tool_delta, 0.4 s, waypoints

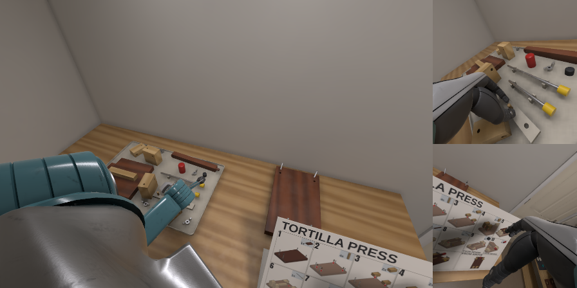R 375 426 22, 0 100 0, 76 0 65, 96, tips 15 -12 123, 21 106 124, 4 106 125. L -151 667 460, 15 97 21, 81 0 -58, 9, tips 15 -30 124, 16 -64 126, 6 -43 74. Base. Head 50 40. Camera 699, 0 65 76, 100 0 0

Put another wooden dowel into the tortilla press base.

L500501501500500500491t500493500i501509500m500500500 B500500500
